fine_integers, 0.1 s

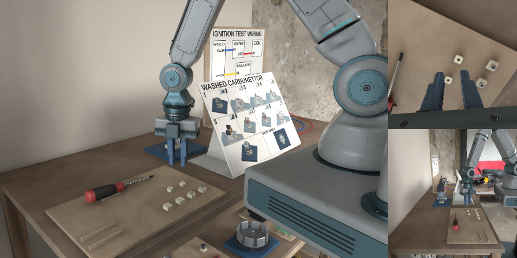R 413 215 83, 0 0 -100, -79 -62 0, 21. Base. Camera -223 633 407, 77 -57 -30, -60 -80 0
41325,21469,8274,-28201,13762,16,2133,0,0,0

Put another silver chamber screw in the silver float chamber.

36166,22075,7163,-29344,11124,21,2133,-6,5,-3
